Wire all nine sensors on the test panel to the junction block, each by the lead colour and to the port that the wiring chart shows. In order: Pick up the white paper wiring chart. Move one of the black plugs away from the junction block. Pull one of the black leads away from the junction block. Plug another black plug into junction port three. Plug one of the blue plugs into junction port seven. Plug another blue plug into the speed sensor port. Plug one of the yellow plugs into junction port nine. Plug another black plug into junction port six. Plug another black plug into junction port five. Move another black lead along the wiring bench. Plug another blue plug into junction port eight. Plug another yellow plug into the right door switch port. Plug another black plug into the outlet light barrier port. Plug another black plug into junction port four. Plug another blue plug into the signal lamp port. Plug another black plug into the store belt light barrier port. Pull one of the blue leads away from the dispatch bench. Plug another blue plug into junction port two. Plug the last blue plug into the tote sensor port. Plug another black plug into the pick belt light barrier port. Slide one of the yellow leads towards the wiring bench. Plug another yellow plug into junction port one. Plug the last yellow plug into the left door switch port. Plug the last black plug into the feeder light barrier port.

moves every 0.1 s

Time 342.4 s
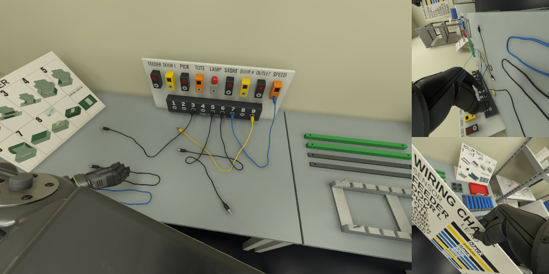C554 R690565214484598490581519556000t512533604i517544605m503543604r489540602l477541592e611529175 L427644320507556583400504505014t513479604i513442605m505463562r492467555l482468550e380548280 E523554

L469509496495468500500e503504508
L469509495495467499500
L470509495495467499500
L471509495496468498500
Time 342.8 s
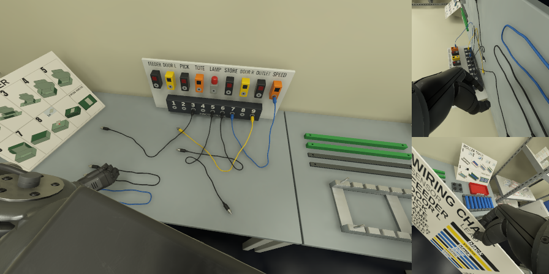C554 R690565214484598490581519556000t512533604i518543605m503543604r489541602l477541592e611529175 L416647318476561576406504467014t513479604i513442605m505463562r492467555l482468550e380549282 E523554

L472509495496468498500
L472510495496468497500
L473510495496468496500
L473510495496468495500
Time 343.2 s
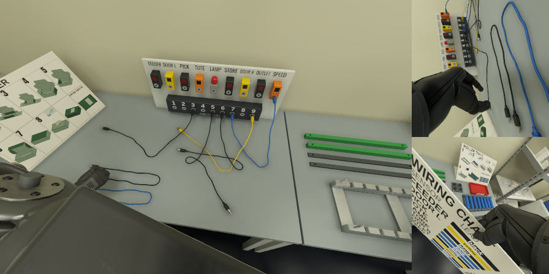C554 R690565214484598490581519556000t512533604i518543605m503543604r489541602l477541592e611529175 L407650316455564562421504439014t513479604i513442605m505463562r492467555l482468550e381552284 E523554

L474510495497468495500
L474510495497468495500
L474510495497468494500
L474511495497468494500
